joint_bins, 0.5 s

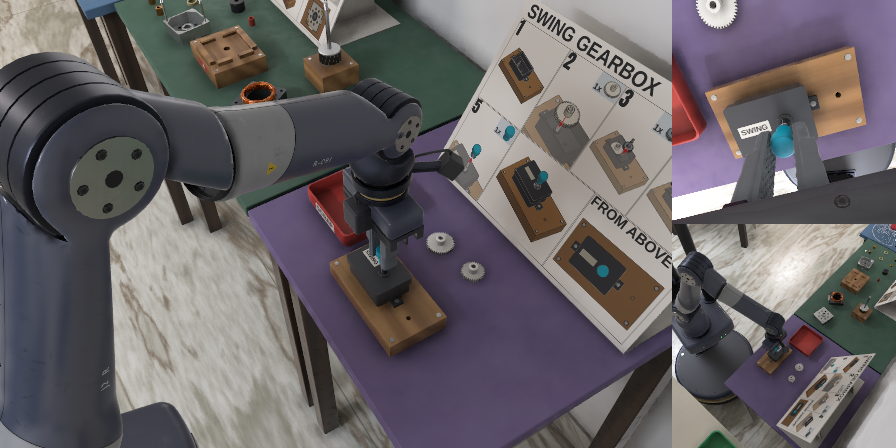R joints -28 33 81 0 66 17, 472 220 920, 0 0 -100, 20 -98 0, 18. Torso joints 430. Camera 296 -266 1564, 15 65 -75, 95 -30 -7

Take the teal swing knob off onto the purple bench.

128 125 126 128 132 128 0 128
